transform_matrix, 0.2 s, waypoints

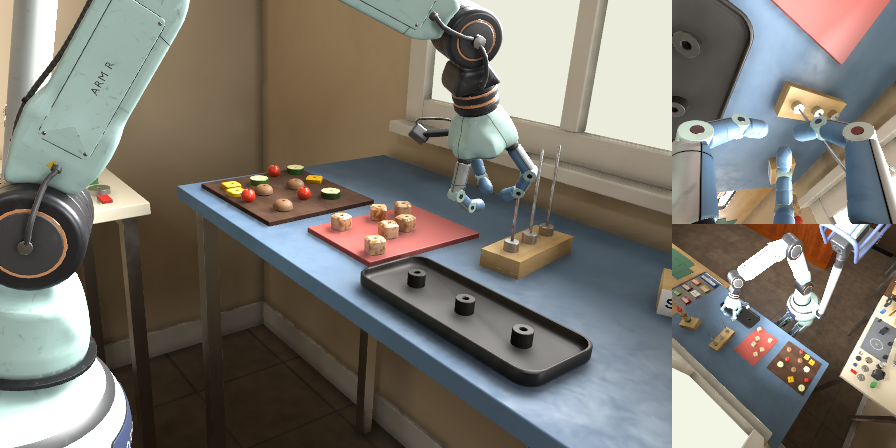R 569 31 127, 34 13 -93, 87 33 37, 28, tips 0 -27 133, 17 10 133, -17 10 133. Base. Camera 108 -740 405, 26 90 -35, 96 -27 3
matrix: -0.348 0.872 0.344 0.569 0.937 0.325 0.126 0.031 -0.002 0.366 -0.931 0.127; gripper: 0.028; thumb: 0.000 -0.027 0.133; index: 0.017 0.010 0.133; middle: -0.017 0.010 0.133
base: 0.000 0.000 0.000

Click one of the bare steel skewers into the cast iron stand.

matrix: -0.335 0.873 0.355 0.588 0.942 0.311 0.123 0.040 -0.003 0.376 -0.927 0.123; gripper: 0.021; thumb: 0.000 -0.022 0.133; index: 0.014 0.008 0.133; middle: -0.014 0.008 0.133
